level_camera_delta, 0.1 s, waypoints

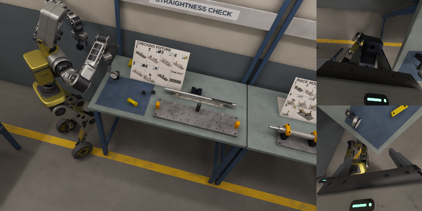R -265 1037 1117, -8 99 8, 62 11 -78, 110. L -503 1183 1473, 0 100 0, 92 0 -40, 40. Base. Camera 1348, 6 79 61, 100 -8 0

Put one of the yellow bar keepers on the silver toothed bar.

R490522510520496522500 L500497500500499500490 B500500500
